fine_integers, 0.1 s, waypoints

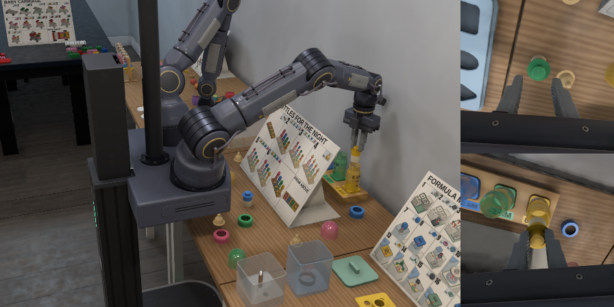R 641 -82 198, 0 0 -100, 35 -94 0, 20. L 237 299 95, 0 0 -100, 21 -98 0, 37. Base. Camera -307 -1322 954, 32 82 -47, 93 -35 3
64094,-8235,19832,30914,5558,-14,1961,23702,29948,9489,-31213,-3259,31,3746,0,0,0

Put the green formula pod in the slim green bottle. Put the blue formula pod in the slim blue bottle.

64506,-8578,15080,30918,5563,20,1343,24081,29731,9516,-31273,-3284,50,3746,59,-24,6
